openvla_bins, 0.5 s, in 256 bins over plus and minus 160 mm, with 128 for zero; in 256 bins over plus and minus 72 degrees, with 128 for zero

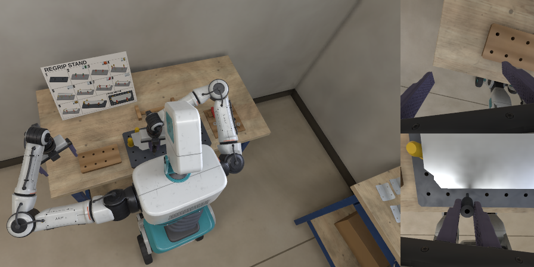R -234 72 1346, -15 47 87, 96 -13 24, 23. L -612 131 1161, -15 47 87, 70 -57 43, 128. Base. Camera 1328, 15 -48 -87

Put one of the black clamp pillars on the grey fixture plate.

126 133 137 127 128 128 0 128 128 128 128 128 128 255 128 128 128
